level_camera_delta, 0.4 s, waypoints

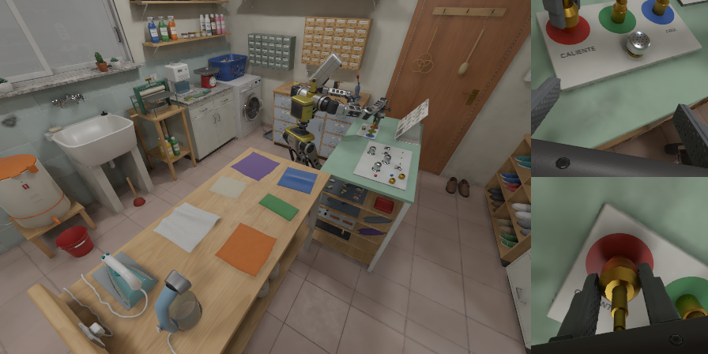R 1029 896 1917, 0 100 0, 22 0 -98, 37. L 872 845 2015, 34 63 -70, -90 0 -43, 110. Base. Camera 1797, 0 63 78, 100 -1 0

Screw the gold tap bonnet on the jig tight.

R500502499500597500496 L500500500 B500500500
